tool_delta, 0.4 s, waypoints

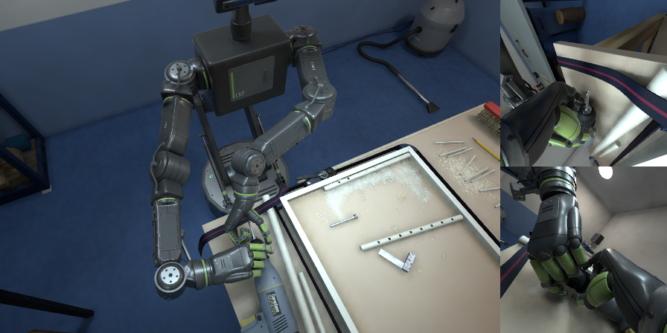R 16 753 195, 62 76 18, 73 -65 22, 37, tips 15 11 125, 15 82 125, 6 44 74, -10 40 66, -21 39 60. L 7 757 226, 51 49 -70, 83 -51 25, 36, tips 15 -11 124, 15 -82 125, 6 -44 74, -10 -40 66, -21 -39 60. Camera 1743, -1 85 52, 100 1 0

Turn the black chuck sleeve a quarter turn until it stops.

R501499501500500500491t500507500i500495500m500500500r500500500l500500500 L500501500500500500491t500494500i500505500m500500500r500500500l500500500
